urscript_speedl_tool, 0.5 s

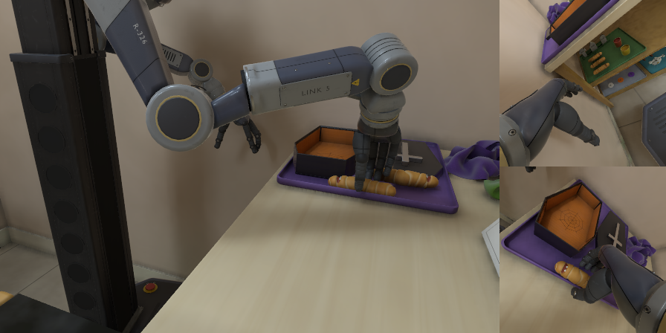R 215 269 607, -5 99 -11, 38 12 92, 49, tips 15 15 125, 21 78 126, 4 79 125, -13 79 122, -28 81 109. L -35 340 988, 0 100 0, -96 0 27, 96, tips 15 12 123, 21 -106 124, 4 -106 125, -13 -107 122, -28 -104 102. Base. Camera 1102, 1 38 93, 100 -2 0

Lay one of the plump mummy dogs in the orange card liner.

speedl(in_tool([0.002, 0.001, 0.011, 0.01, -0.01, 0.00]), a=5) # right
rq_move(126) # right
set_thumb([0.000, 0.000, 0.000]) # right
set_index([0.000, 0.000, 0.000]) # right
set_middle([0.000, 0.000, 0.000]) # right
set_ring([0.000, 0.000, 0.000]) # right
set_little([0.000, 0.000, 0.000]) # right
speedl(in_tool([0.000, 0.000, 0.000, 0.00, 0.00, 0.00]), a=5) # left
rq_move(0) # left
set_thumb([0.000, 0.000, 0.000]) # left
set_index([0.000, 0.000, 0.000]) # left
set_middle([0.000, 0.000, 0.000]) # left
set_ring([0.000, 0.000, 0.000]) # left
set_little([0.000, 0.000, 0.000]) # left
set_base([0.000, 0.000, 0.000])
